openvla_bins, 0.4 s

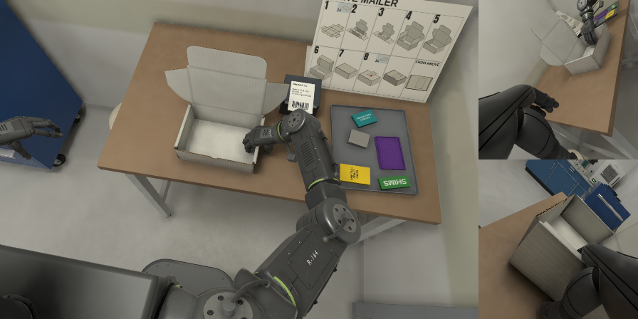R 57 -27 929, -6 40 91, -98 -21 3, 37, tips 13 15 105, 18 64 105, 3 65 106, -10 65 102, -23 66 92. L -500 -37 762, 13 31 94, -77 63 -10, 81, tips 13 7 104, 17 -86 105, 4 -87 105, -11 -86 103, -23 -86 87. Base. Camera 1652, 1 -42 -91

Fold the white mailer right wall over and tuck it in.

127 124 113 128 130 131 123 128 128 128 128 128 128 128 128 128 128 128 128 128 128 128 128 128 128 128 128 128 253 128 128 128 128 128 128 128 128 128 128 128 128 128 128 128 128 128 128
